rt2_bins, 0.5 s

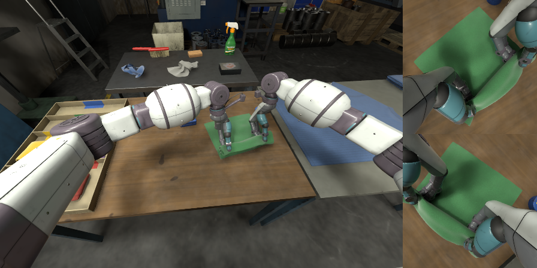R 618 -343 838, -79 -13 -60, 55 27 -79, 3, tips 23 46 153, 31 70 154, 6 69 153. L 584 -168 837, -79 -13 -60, -61 7 79, 4, tips 22 -45 153, 30 -70 153, 6 -70 153. Base. Head -6 50. Camera 204 -8 1407, 63 -6 -77, -10 -100 0

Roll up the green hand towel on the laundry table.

0 136 130 128 128 128 128 255 128 128 128 128 128 128 128 128 128 138 129 128 128 128 128 255 128 128 128 128 129 128 128 128 128 128 128 128 128 128
